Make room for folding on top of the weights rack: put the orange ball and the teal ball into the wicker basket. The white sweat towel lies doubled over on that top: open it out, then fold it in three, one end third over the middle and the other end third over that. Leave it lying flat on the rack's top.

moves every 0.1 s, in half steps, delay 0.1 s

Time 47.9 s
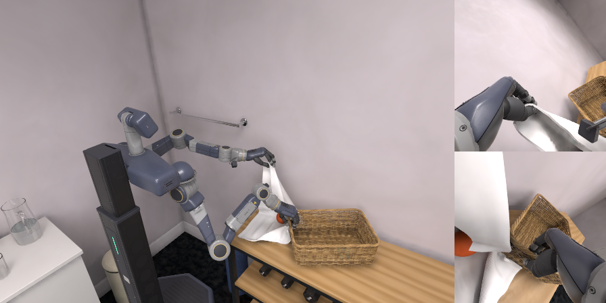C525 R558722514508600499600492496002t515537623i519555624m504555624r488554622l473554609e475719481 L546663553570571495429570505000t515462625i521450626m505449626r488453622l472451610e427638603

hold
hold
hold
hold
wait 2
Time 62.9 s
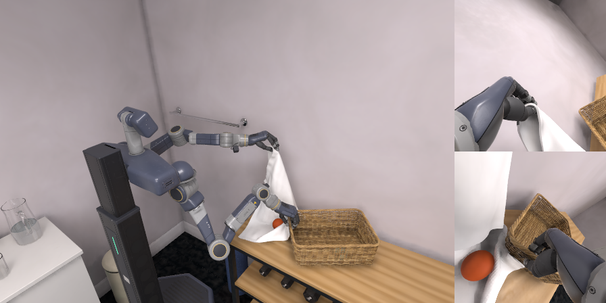C525 R558722513508600499600492496002t515537623i520554624m503555624r488554621l473554609e474719481 L550640550574567495434575505000t515462625i521450626m505449626r488453622l472451610e428631597

hold
hold
hold
hold
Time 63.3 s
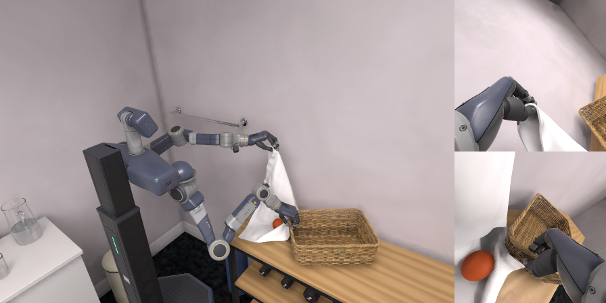C525 R558722513508600499600492496002t515537623i520554624m503555624r488554621l473554609e474719481 L550640550574567495434575505000t515462625i521450626m505449626r488453622l472451610e428631597

hold
hold
hold
hold
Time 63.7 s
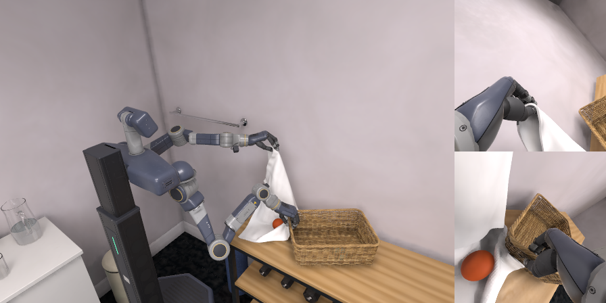C525 R558722513508600499600492496002t515537623i520554624m503555624r488554621l473554609e474719481 L550640550574567495434575505000t515462625i521450626m505449626r488453622l472451610e428631597

hold
hold
hold
hold
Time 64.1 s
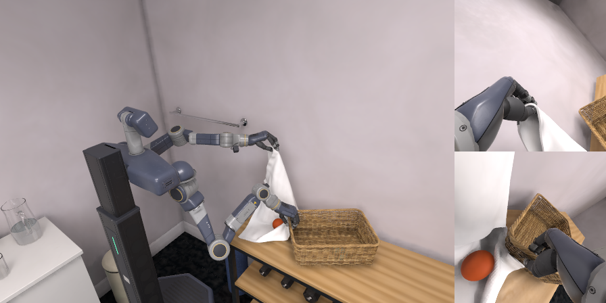C525 R558722513508600499600492496002t515537623i520554624m503555624r488554621l473554609e474719481 L550640550574567495434575505000t515462625i521450626m505449626r488453622l472451610e428631597

hold
hold
hold
Rt500524490i500485493r500497499
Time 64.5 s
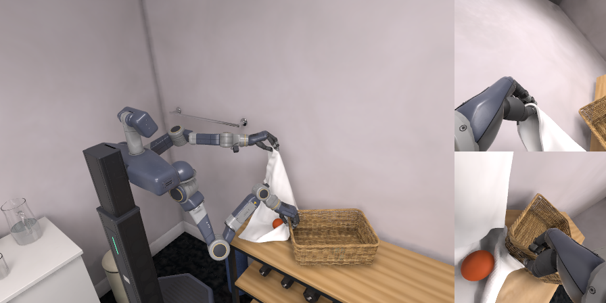C525 R558722513508600499600492496002t515537623i520554624m503555624r488554621l473554609e474719481 L550640550574567495434575505000t515462625i521450626m505449626r488453622l472451610e428631597

hold
hold
hold
hold
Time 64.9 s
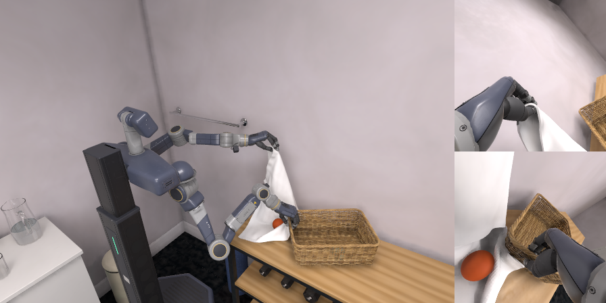C525 R558722513508600499600492496002t515537623i521554624m503555624r487554621l473554609e474719481 L550640550574567495434575505000t515462625i521450626m505449626r488453622l472451610e428631597

hold
hold
hold
R498510497t500515494i500491496m501498499r500498499 L497500502
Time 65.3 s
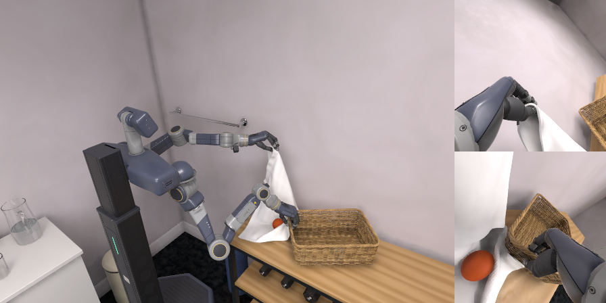C525 R558722513508600499600492496002t515537623i521554624m503555624r487554621l473554609e474719481 L550640550574567495434575505000t515462625i521450626m505449626r488453622l472451610e428631597

R498508497t500503499i500498499m500499500r500499500 L497502507
R498504497t500499500i500501500m500501500r500501500l500501500 L498504514498498501500
R496498498 L497504520500496503500
R496484498t500499500i500502500m500502500r500503500l500503500 L495504524500496503500
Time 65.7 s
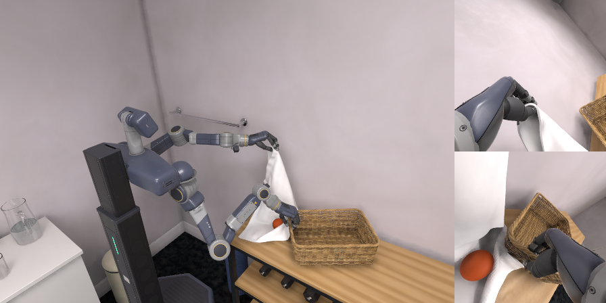C525 R558722513507600499600493495006t515535624i521556624m504556624r487555622l473555609e475719481 L550642553574567496433574504000t515462625i521450626m505449626r488453622l472451610e427631599

R496468498i500501500r500501500l500502500 L493504525500496503500
R494450499500492500500t500493500i500509501m500509501r500508499l500509500 L495506524500496503500
R493440500499484498500t500495500i500506501m500506501r500508500l501507500 L496508525500496503500
R491446501499478498500t500487500i500513501m500513501r500514500l500515500 L499512526500496503500
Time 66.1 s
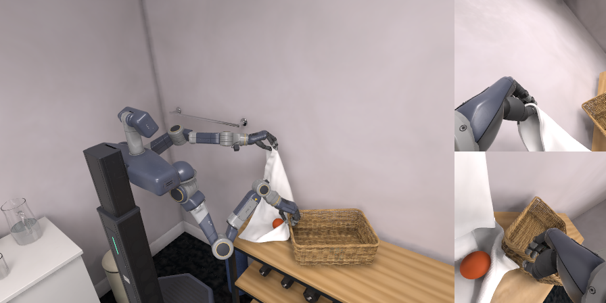C525 R558711513508600499600492503019t515529624i521563625m504563625r487563621l473564609e480715479 L550644559572569498431572501000t515462625i521450626m505449626r488453622l472451610e426632601

R488458504496474498500t500496500i500505500m500505500r500506501l500507500 L498514524501496502500e498500504
R484470509493472497500t500491500i500511500m500511500r501511500l499513500 L498512524501496502500
R482480513493472497500t500498500i500504500m500504500r501504500l499505500e507490485 L496510525500496503500
R482486516493472497500t500490500i500511500m500511500r500511500l500510499 L496512525500496503500
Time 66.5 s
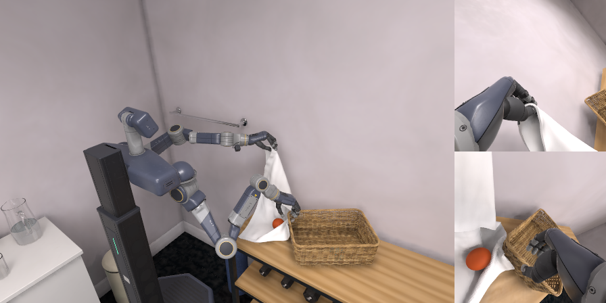C525 R555705515510599496597491525038t515521624i521573625m504574625r488574622l472576610e483713476 L550647565571571500429571499000t515462625i521450626m505449626r488453622l472451610e425632603

R479488518490470497500t500496500i500504500m500503500r500503500l500503499 L496516522500496503500
R474492519490470497500t500489500i500511500m500510500r500510500l500510500 L495516521500496503500
R474494519490472497500t500497500i500503500m500503500r500503500l500504500 L495514521501496502500
R474498519490472497500t500490500i500510500m500510500r500510500l501507500 L497514520501496502500
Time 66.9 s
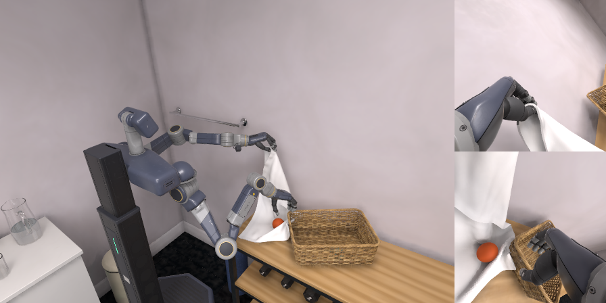C525 R550704519514599491588492546055t515512624i521582625m503582625r488582622l472585609e483712475 L550651570569572502428569497000t515462625i521450626m505449626r488453622l472451610e424633605

R475500520492472496500t500497500i500502500m500503500r500503500l500502500 L497514520500496503500
R476502522493472493500t500490500i500510500m501510500r500510500l500508498 L497516520500496503500
R479504525491474491500t501497500i500502500m501502500r500502500l500503499 L497518520500496503500
R481508529490474493500t501490500i500510500m500509500r500509500l500509497 L496518518500496503500
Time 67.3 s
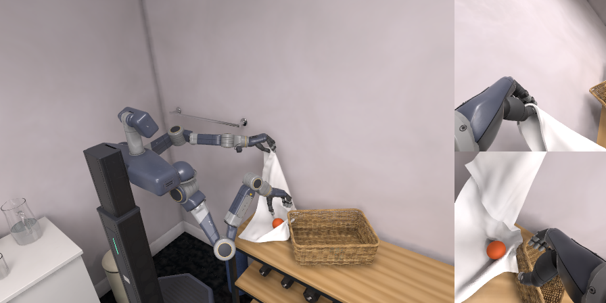C525 R546705524521597488576491564071t515504624i521590626m504590625r487590622l473592608e480714475 L550655574568574504427568495000t515462625i521450626m505449626r488453622l472451610e424635606

R481510529490474493500t500497500i500502500m500503500r500503500l500503499 L497514517501496502500
R483510527493476493500t500490500i500510500m500510500r500510500l499508496e493504497 L498512514500496500500
R484508522494480495500t500497500i500503500m500503500r500503500l500502499 L497512512500496500500
R487506517495484496500t500493500i500505500m500507500r500507500l500506497 L496510508e502500499
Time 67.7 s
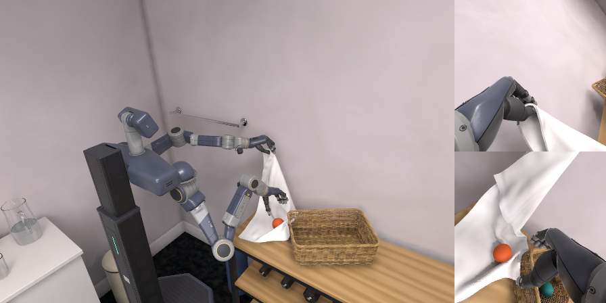C525 R543707529528595486564492576088t515496624i521598626m504598625r487598622l472599605e479715475 L550658578567574506426567493000t514462625i521450626m505449626r488453622l472451610e424637607

R489504513498490497500i500503499 L496506505
R493502507499496498500 L497502502
hold
hold
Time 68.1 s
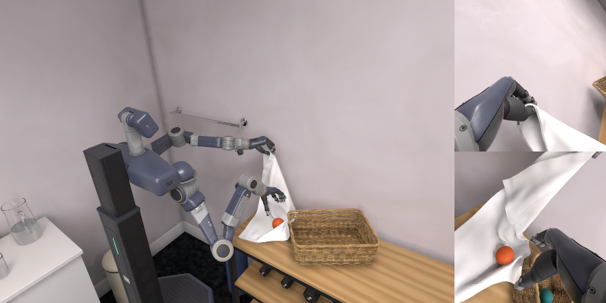C525 R542708531529595486561493579094t515491624i521598627m504602625r487603622l472602603e478715475 L550659578567574506426567493000t514462625i521450626m505449626r488453622l472451610e424636607

Ri500504499
hold
hold
L496496501
R497500500
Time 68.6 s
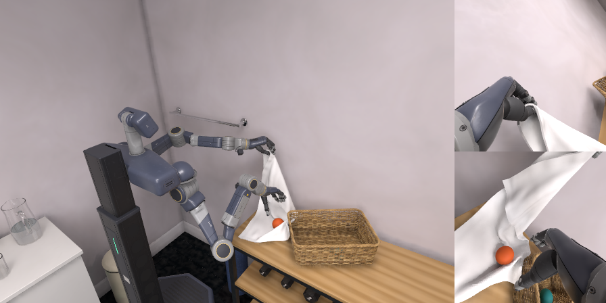C525 R542708531529595486562493578096t515491624i521602625m504602625r487603622l472602603e478715475 L550659578567574506426567493000t514462625i521450626m505449626r488453622l472451610e424636607

hold
hold
hold
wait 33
R500502507499504498500t500501500i500501500l500499500
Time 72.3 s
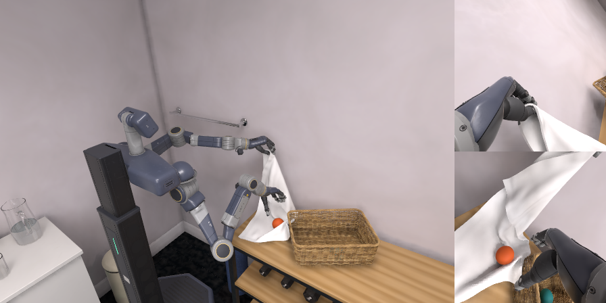C525 R542708531529595486562493578096t515491624i521602625m504602625r487603622l472602603e478715475 L550659578567574506426567493000t514462625i521450626m505449626r488453622l472451610e424636607

R500508517496508498500i500499500m500499500r500499499l500499501
R502514526494514499500t500505501 L496498501
R502520530493518497500t500501500m500498500r500498500l500501500
R503528532490522497500t500504501i500504499m500499500l500499501
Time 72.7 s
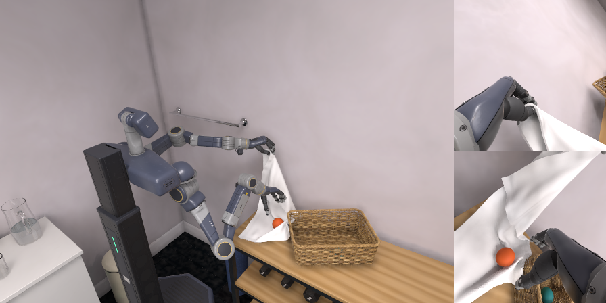C525 R543711535528594481568494573090t515494625i521598627m504601625r487601621l472601604e480715479 L550659578567574506426567493000t514462625i521450626m505449626r488453622l472451610e424636607

R505532531489524495500t500509501i500501499m500498500r500498500l500498501
R506534525489526495500t500500499i500501499
R506536518489526495500t500498499i500498499m500497500r500498500l500498501
R504538512488524497500t500501500i500499500
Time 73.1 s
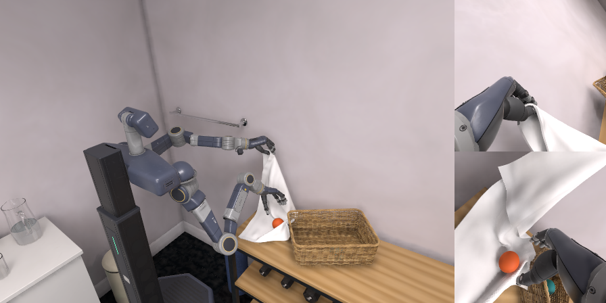C525 R545719541525591467582498558086t515497624i521598626m504599625r487599621l472599605e482716485 L550659578567574506426567493000t514462625i521450626m505449626r488453622l472451610e424636607

R505540506489524495500t500499500m500499500
R504542499493516497500e495504506
R503542493497508500500
R504542485
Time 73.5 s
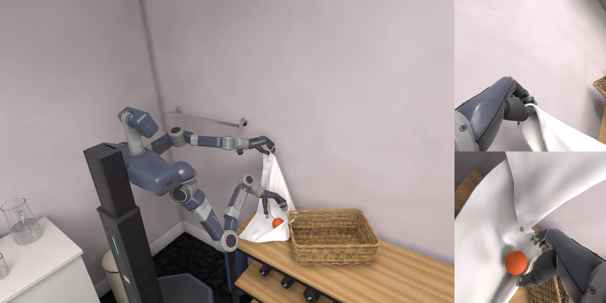C525 R546728541522588459588500547086t515497625i521597626m504598625r487598622l472598605e481717487 L550659578567574506426567493000t514462625i521450626m505449626r488453622l472451610e424636607

R506540481i500500499
R508534480
R507528483
R503520488
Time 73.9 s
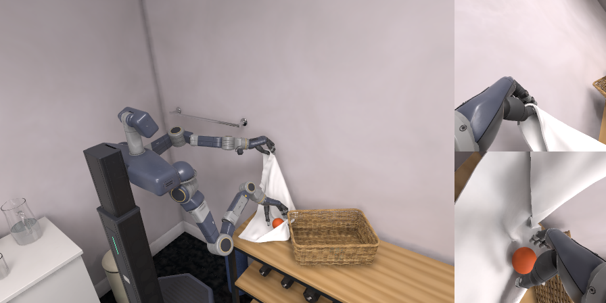C525 R548737537522588459588500547086t515496625i521597625m504598625r487598622l472598605e474720485 L550659578567574506426567493000t514462625i521450626m505449626r488453622l472451610e424636607

R501512492
R499506496
hold
hold
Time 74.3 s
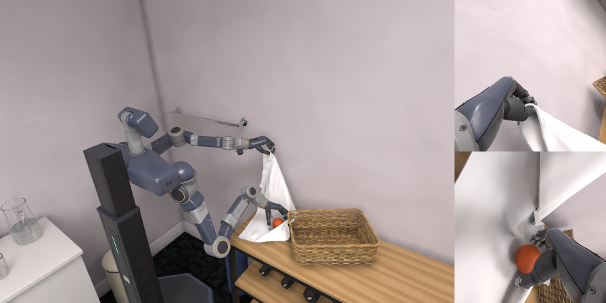C525 R549739535522588459588500547086t515496625i521597625m504598625r487598622l472598605e472721485 L550659578567574506426567493000t514462625i521450626m505449626r488453622l472451610e424636607

Rt500504500i500495500m500496500r500496500l500499501
Rm500495500r500495500l500498501
Rt500501500i500498500m500499500r500494500l500496502
Rt500508501i500495501m500498500r500493500l500493503
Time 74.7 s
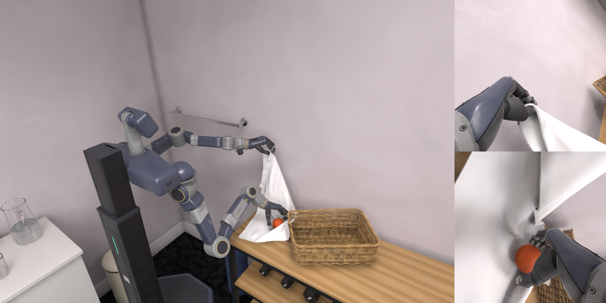C525 R549739535522588459588500547079t515500625i521593625m504594625r487593622l472596607e472721485 L550659578567574506426567493000t514462625i521450626m505449626r488453622l472451610e424636607

Rt500502500i500495500m500497500r500497500l500497501
Rt500503500i500495500m500495500r500497500l500496502
Rt500501499m500495500
Rt500502499
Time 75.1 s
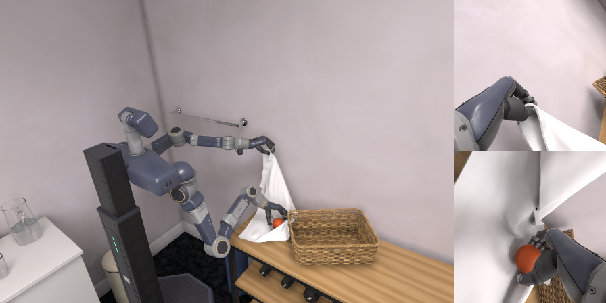C525 R549739535522588459588500547070t515504625i521588625m504590625r488589622l473590609e472721485 L550659578567574506426567493000t514462625i521450626m505449626r488453622l472451610e424636607

Rt500499500i500498500m500499500r500498500l500498500
Rt500508500i500493500m500497500r500493500l500493500
Rt500505500i500496500m500496500r500496500l500496500
Ri500497500m500495500r500497500
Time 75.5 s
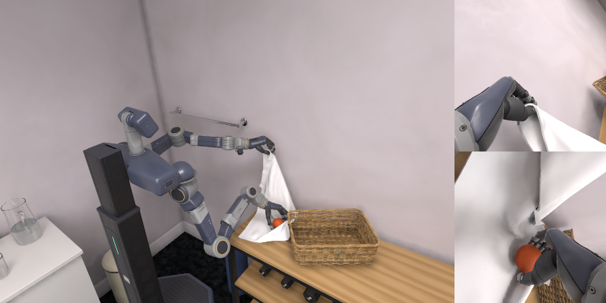C525 R549739535522588459588500547062t515508624i521584625m504586625r488583622l473584609e472721485 L550659578567574506426567493000t514462625i521450626m505449626r488453622l472451610e424636607

Rt500505500i500496500m500499500r500496500l500497500
Rt501518499i500489500m500496500r500495500l500496500
Rt502529496i500483499m500493499l500496500
Rt502533494i499481498m500491499r500497500
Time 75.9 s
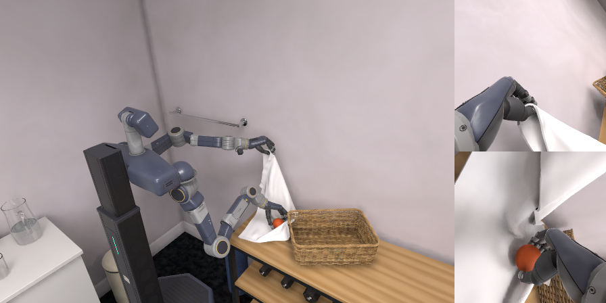C525 R549739535522588459588500547057t515512624i521584626m504584625r488578622l473581609e472721485 L550659578567574506426567493000t514462625i521450626m505449626r488453622l472451610e424636607

Rt502532493i499480497m500491498l500498500
R499498498t502532493i499479497r500498500l500498500
Rt503532493m500490498l500498500
Ri499478497r500498500l500498500
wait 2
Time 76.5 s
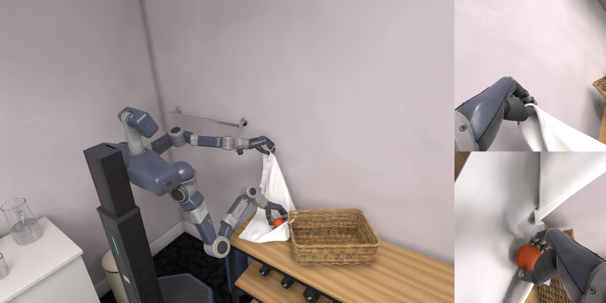C525 R549739535522588459588500547057t515512624i521584626m504584625r488576622l473578609e472721485 L550659578567574506426567493000t514462625i521450626m505449626r488453622l472451610e424636607

hold
Rt502530494i499479497r500499500l500499500
Rt502529494i499480497
hold
Rt502528495l500499500
Rr500499500
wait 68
R493486507
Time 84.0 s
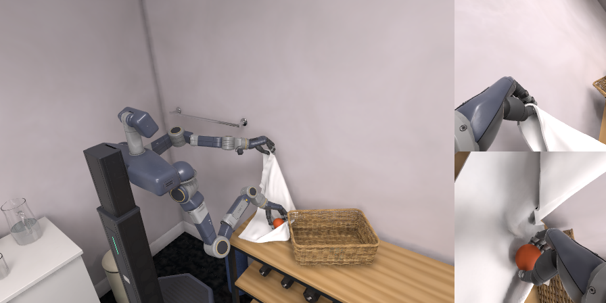C525 R549739535522588459588500547057t515511624i521583626m504583625r487575622l473577609e472721485 L550659578567574506426567493000t514462625i521450626m505449626r488453622l472451610e424636607

R490474517t502531493i499479497
R488460524t502532493m501490498
R484446526e546480509
R488432514506502501500t503533493
